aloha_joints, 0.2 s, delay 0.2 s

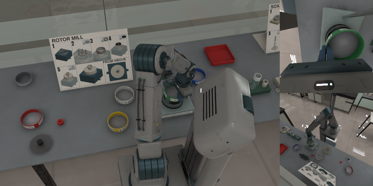R joints 96 31 -35 116 27 41 21, -191 -370 125, 0 0 -100, 20 -98 0, 3. Torso joints 530. Base. Camera 191 419 1238, -14 -61 -78, -98 22 0
[1.680, 0.541, -0.605, 2.020, 0.466, 0.721, 0.363, 0.03, 0.530, 0.000, 0.000, 0.000]

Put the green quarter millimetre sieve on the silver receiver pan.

[1.678, 0.549, -0.594, 2.035, 0.481, 0.698, 0.360, 0.00, 0.530, 0.000, 0.000, 0.000]
